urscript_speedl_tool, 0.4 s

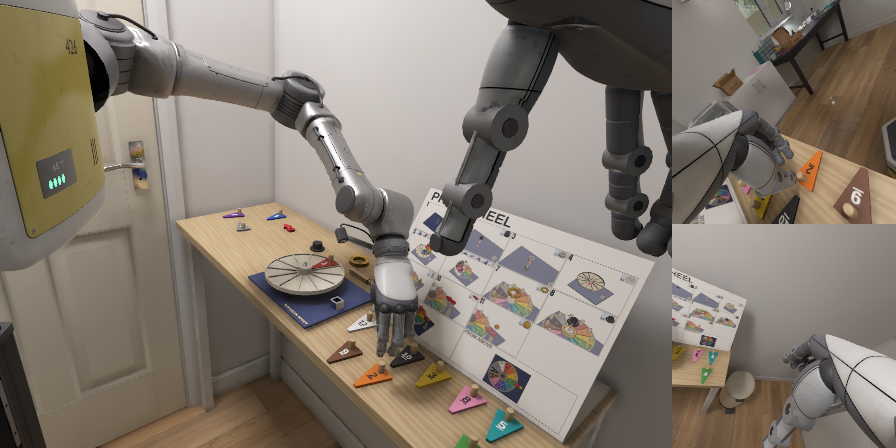R 123 81 213, 0 100 0, 99 0 16, 104, tips 9 -10 133, 25 112 135, 7 113 135, -11 113 131. L 107 450 577, 1 100 -8, -11 9 99, 16, tips 16 -35 134, 26 -67 135, 7 -67 136, -11 -43 71. Base. Camera 519, 2 38 93, 100 -5 0

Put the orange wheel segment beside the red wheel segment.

speedl(in_tool([0.000, 0.000, 0.000, 0.00, 0.00, 0.00]), a=5) # right
rq_move(0) # right
set_thumb([0.000, 0.000, 0.000]) # right
set_index([0.000, 0.000, 0.000]) # right
set_middle([0.000, 0.000, 0.000]) # right
set_ring([0.000, 0.000, 0.000]) # right
speedl(in_tool([0.001, 0.002, 0.009, 0.00, 0.00, 0.00]), a=5) # left
rq_move(215) # left
set_thumb([0.000, 0.000, 0.000]) # left
set_index([0.000, 0.000, 0.000]) # left
set_middle([0.000, 0.000, 0.000]) # left
set_ring([0.000, 0.000, 0.000]) # left
set_base([0.000, 0.000, 0.000])
